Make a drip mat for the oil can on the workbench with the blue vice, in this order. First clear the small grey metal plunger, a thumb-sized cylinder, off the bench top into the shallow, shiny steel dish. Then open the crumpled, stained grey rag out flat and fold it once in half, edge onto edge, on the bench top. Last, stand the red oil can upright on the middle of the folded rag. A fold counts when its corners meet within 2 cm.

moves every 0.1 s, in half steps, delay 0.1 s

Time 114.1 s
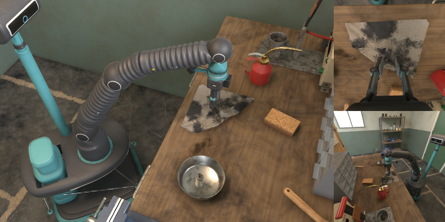C552 R532729443500600500537500593030e445710457

R483540495500536500500
R489542498500528500500
R493540499499516499500
R497532500499508499492
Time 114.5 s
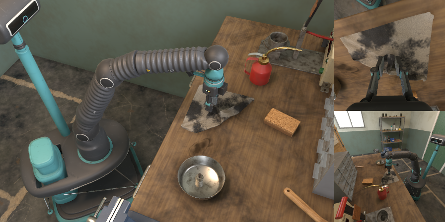C552 R529737442500600500557500582023e438706458

R501518501500502500500
R504506504500500500493
R505502507
R506500508
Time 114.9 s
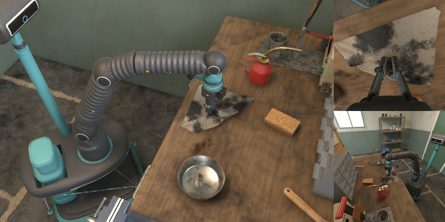C552 R529741442500600500559500580008e437705458

R505498507500500500495
R505500507
hold
hold
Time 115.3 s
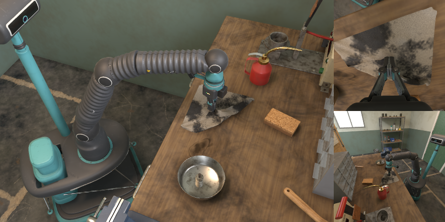C552 R530741444500600500559500580000e437706459

hold
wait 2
R500492500
R500484500500500500523
R497484495
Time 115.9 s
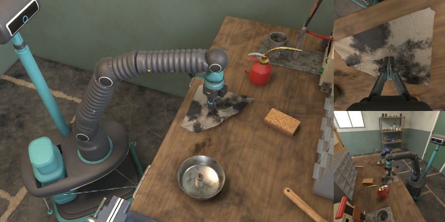C552 R530740444500600500559500580000e438706459

R494488489
R492494488
R492500490
R497506495
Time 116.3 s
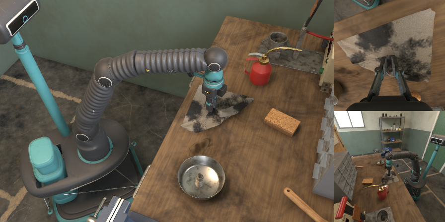C552 R529738442500600500559500580021e438706458

R499508499
R500512500
R500516500
R500514500
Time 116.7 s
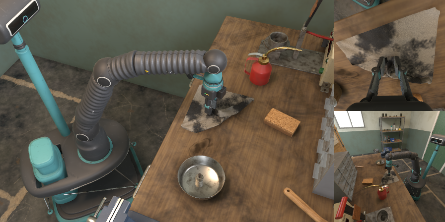C552 R529740442500600500559500580023e437705458

R500508500500500500492
R502504504
R505502507500500500490
R505500507
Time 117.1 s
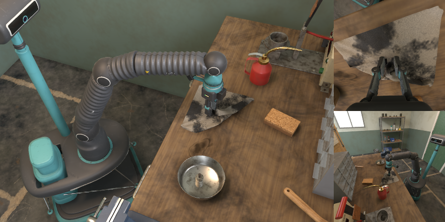C552 R529742442500600500559500580023e436705458

R505500507500500500490
R505500507500500500494
R505500507500500500495
R504500504
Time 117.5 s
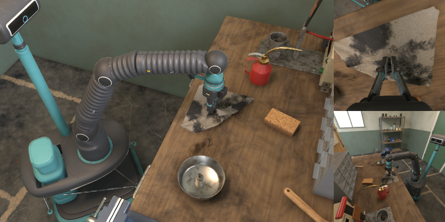C552 R530742444500600500559500580006e437706459

hold
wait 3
R499498501500500500520
R499494501
R499494501
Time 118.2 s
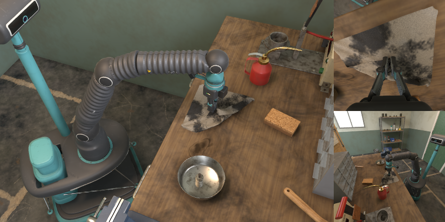C552 R530742444500600500560500580006e438706459

R499496501
R499496501
R500492500
R500482497
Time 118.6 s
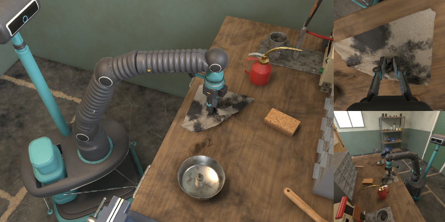C552 R530741444500600500559500580026e438706459

R500472497
R500468497
R500472497
R499484499
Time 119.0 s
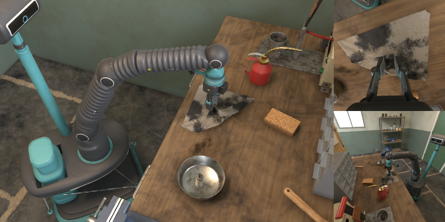C552 R530736444500600500559500580026e439707458

hold
R500500500
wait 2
R497518500500500500504
R494534500
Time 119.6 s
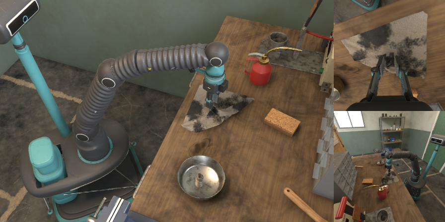C552 R530734444500600500559500580026e440707458

R494538500
R497530500500500500494
R502518504
R506504508500500500480
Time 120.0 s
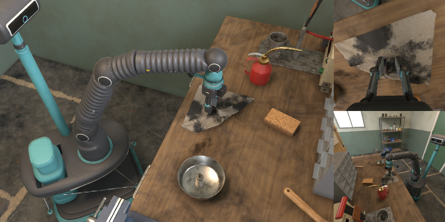C552 R529741444500600500559500580030e437705459

R508498510
R508498510500500500490
R508500510501500499495
R508500510500500500495
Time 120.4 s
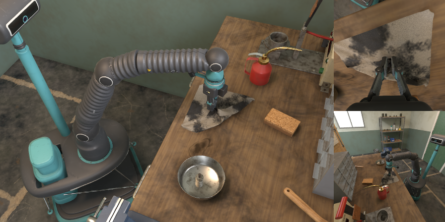C552 R531741446500600500559500580010e438706459

R503500505500500500494
R500500503500500500493
R499498499500500500493
R500500500
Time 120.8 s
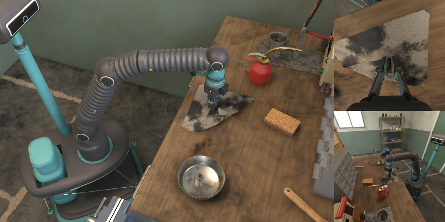C552 R531741447500600500559500580005e439706459

hold
hold
hold
R500500500500500500490
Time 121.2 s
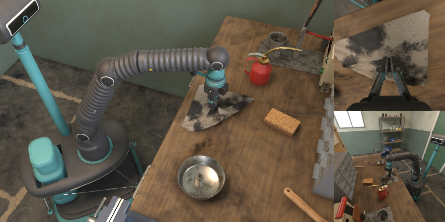C552 R531741447500600500559500580006e439706459

hold
hold
R503480494500488500500
R505458486501474499500
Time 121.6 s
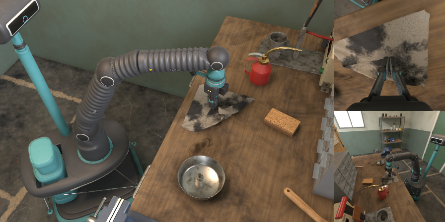C552 R531741447500600500559500580002e439706459

R509440478498458496500
R510434474497448492500
R514434470494440486500
R515438465490436481500
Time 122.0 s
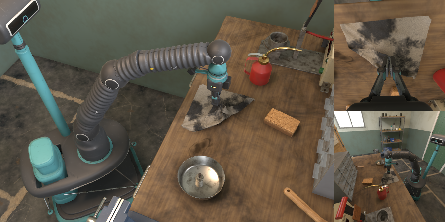C552 R533730443503600499535500593002e443709457

R517444467488436478500
R514450470486442477500
R511462475486456482500
R508474483489470488500
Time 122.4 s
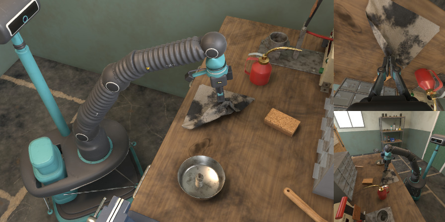C552 R536718436519598496492505600002e443709455

R507488493494484492500
hold
hold
hold
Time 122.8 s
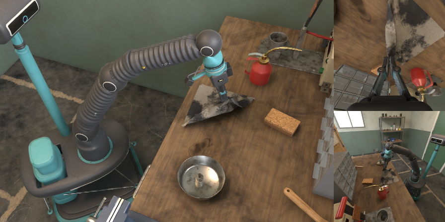C552 R537715434526596494478511597002e442708455

hold
hold
R507500477493484496500
R516502455484466494500
R523510432478452491500
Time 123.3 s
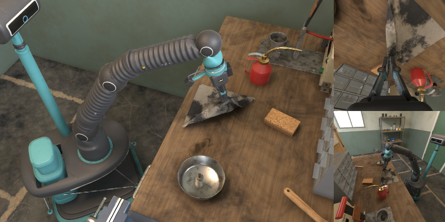C552 R538715432527596494474514596002e442708454

R529518423474442493500
R530536425473442497500
R529552435476446503500
R524564446481454510500
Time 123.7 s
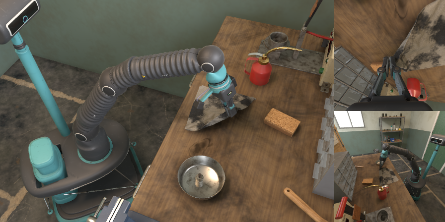C552 R543719417534594490442529576002e443710450

R519566455488462513500
R515566468494472516500
R511560475498480517500
R510550482499486516500
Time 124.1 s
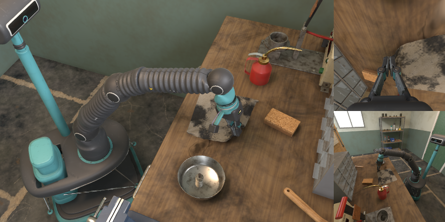C552 R548732408529595490420529553002e447713445

R508540488501490514524
R503522494
R500508497
R497498497
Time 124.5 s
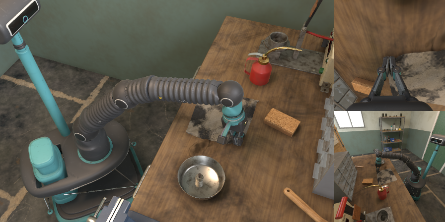C552 R549741405520598492414521547002e453718442

hold
R499500499
R499500499
hold
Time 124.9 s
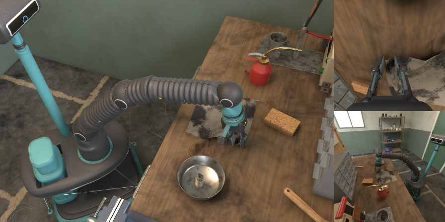C552 R549741404520598492414522547026e453718442

hold
hold
R497478503498500496500
R490456508497500492500
R477436514497500492500
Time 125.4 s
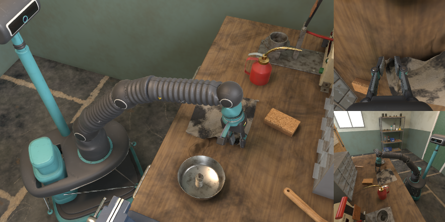C552 R549740404521597492414523547026e453718442

R464434519
R452438524501500501500
R443448527503500505500
R450462522503500508500
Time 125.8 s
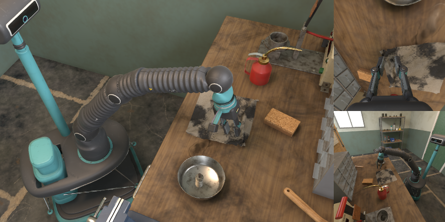C552 R542727408524597491415526546026e447713445

R464474516502500507500
R483488507502500504500
hold
hold
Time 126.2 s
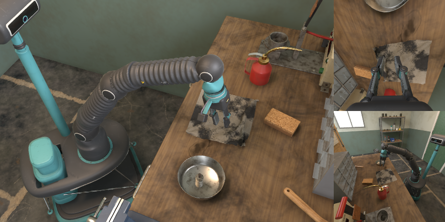C552 R534720412521597492414522547026e443710446

hold
R495500520503506503500
R490502544505514507500
R485502570508522512500
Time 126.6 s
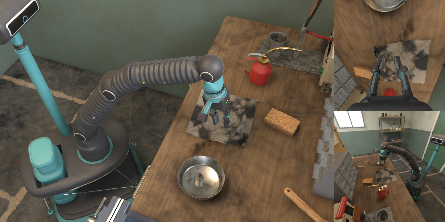C552 R534721413519598493415521548026e443711447

R482502586511528515500
R480504597511532515500
R478504602509532514500
R481512602506532514500
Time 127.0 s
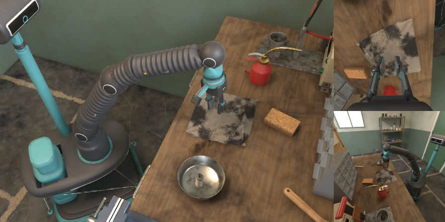C552 R530721430509599496424510565026e442709453

R483514600506532511500
R485520600506530508500
R487524598504528504500
R489526593503526503500
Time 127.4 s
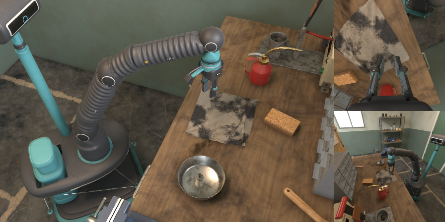C552 R527724451501600499441501581026e439706461

R490526583501524501500
R495520563501518501500
R496514540500512500500
R498506520
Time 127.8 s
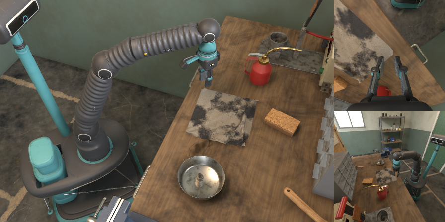C552 R525729468500600499455500589026e434704467

hold
hold
hold
R500520497501502499495
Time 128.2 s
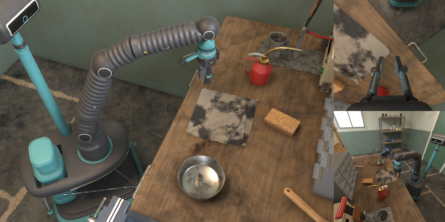C552 R525730471500600499458500591026e434704467

R500540494
R498546493
R498542496
R499536499500502500500
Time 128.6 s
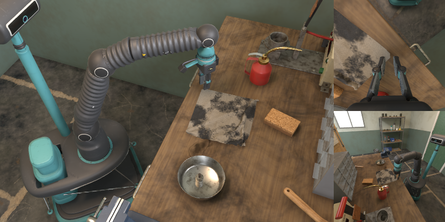C552 R525738470500600500458500591021e431703467

R500530500500502500493
R501518496
R503504494500500500494
R505502491
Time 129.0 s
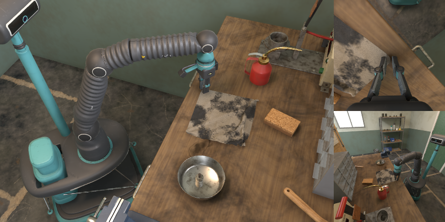C552 R525743469500600500459500591012e430702467

R505502491500500500495
R504500490
R504500493
R501500496
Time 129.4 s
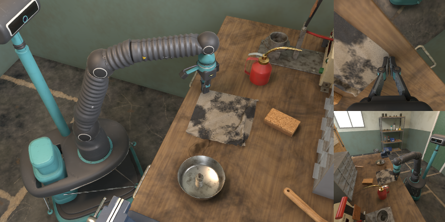C552 R526743468500600500459500591002e430702466

hold
hold
R500498500
R498482493500504500500
R495464485500510500500
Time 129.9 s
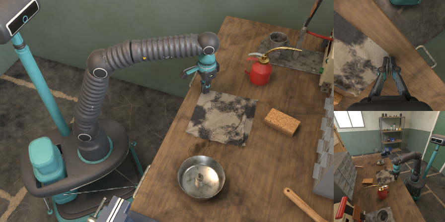C552 R526743467500600500459500591002e431703466

R492442474500516500500
R490428467500522500500
R486424458500528500500
R482426454500534497500
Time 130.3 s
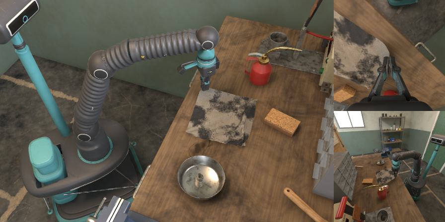C552 R524732462501600500469500595002e432703465

R479432446500542494500
R474438442500548492500
R471450434501552493500
R467460430501552496500
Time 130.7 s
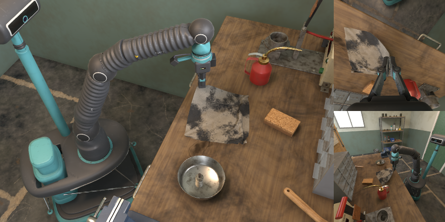C552 R520717452505600500498500600002e432703461

R464480427501550499500
R465498431500546503500
R473508446502536504500
R483510466502522504500
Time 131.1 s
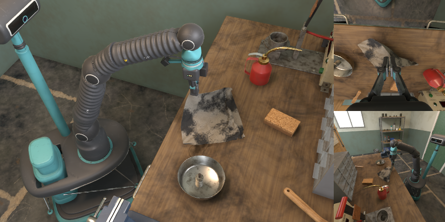C552 R512712437506600499534499594002e427702457

R491504484499510501500
hold
hold
hold
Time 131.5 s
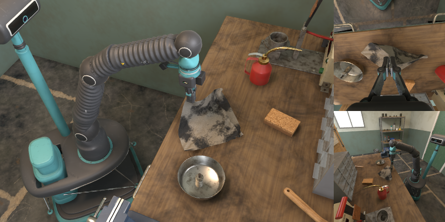C552 R510713432504600499543499590002e426701456

R500500500
hold
R497506489501502501500
R492514474
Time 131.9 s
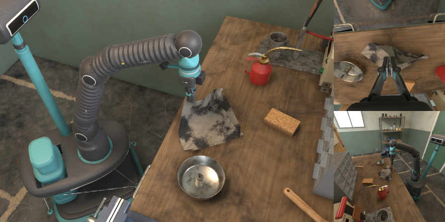C552 R510713432504600499543499590002e426701456

R486522455500502503500
R483530441500502503500
R482536433502502504500
R481536432502504504500
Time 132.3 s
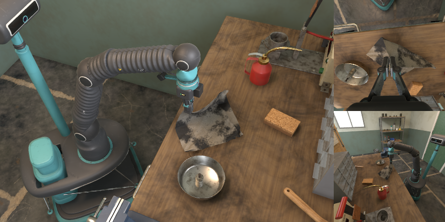C552 R507719422502600500545499589002e424701454

R484538437
R489540444499502501500
R493544454499500501500
R496546459
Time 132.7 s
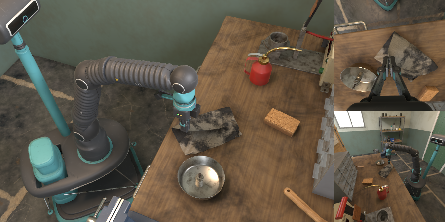C552 R504727409501600501546499589002e423701451

R500540467
R501530474
R501518484
hold
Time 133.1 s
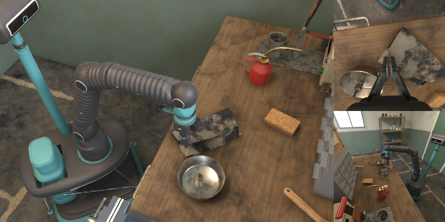C552 R504735403500600500546500589002e423701449

R500502500
hold
R500500500
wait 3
R495480512496504499500
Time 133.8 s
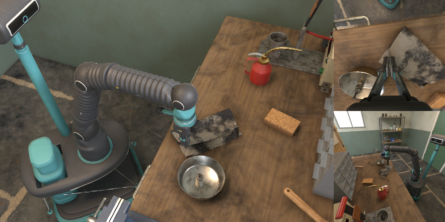C552 R504735402500600500546500589002e422701449

R490458520491506498500
R484440523487506494500
R487444515484506494500
R497482497487510494500
